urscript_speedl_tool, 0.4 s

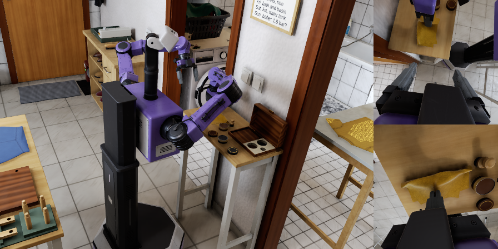R 219 959 1725, 0 100 0, 49 0 -87, 2. L 78 858 1868, 24 86 -44, -87 0 -49, 94. Base. Camera 1011, 4 53 85, 100 -8 0

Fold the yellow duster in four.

speedl(in_tool([-0.002, 0.012, 0.070, 0.00, 0.00, 0.00]), a=5) # right
rq_move(247) # right
speedl(in_tool([0.000, 0.000, 0.000, 0.00, 0.00, 0.00]), a=5) # left
rq_move(0) # left
set_base([0.000, 0.000, 0.000])
